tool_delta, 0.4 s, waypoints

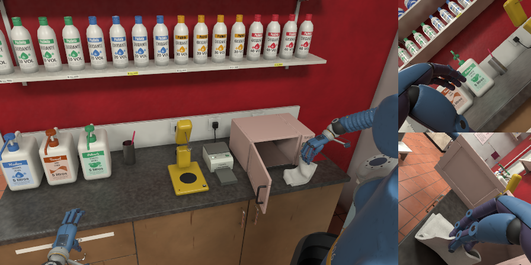R 595 856 1215, -23 97 -7, -93 -24 -28, 1, tips 15 30 144, 24 44 144, 6 46 142, -10 42 137. L -440 895 767, -5 65 76, 4 76 -65, 116, tips 15 27 139, 23 -111 142, 6 -111 142, -10 -112 137. Camera 1821, 1 50 87, 100 -3 0

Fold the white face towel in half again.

R502471506500500500499t500512499i497492496m500497498r500501500 L500500500
